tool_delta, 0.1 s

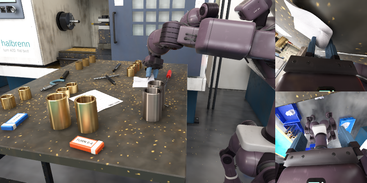R 336 174 1008, 0 100 0, 23 0 97, 94. L 76 336 1065, -19 84 -50, 89 36 27, 30. Camera 373, 0 38 93, 100 1 0

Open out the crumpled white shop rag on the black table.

R500500500 L498501490498503500499
